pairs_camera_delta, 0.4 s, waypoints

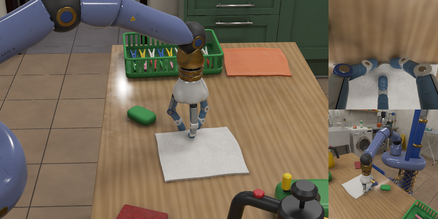R 66 47 1412, 1 86 51, 93 17 -31, 29, tips 0 -20 147, 19 11 147, -22 12 146. Camera 785, 0 -86 -52

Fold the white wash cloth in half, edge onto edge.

position x=+1 y=+6 z=-3 rotation rx=+0.4 ry=-0.1 rz=+0.2 grip=-16 thumb thumb_x=+0 thumb_y=+10 thumb_z=-1 index index_x=-8 index_y=-5 index_z=-1 middle middle_x=+6 middle_y=-3 middle_z=+0
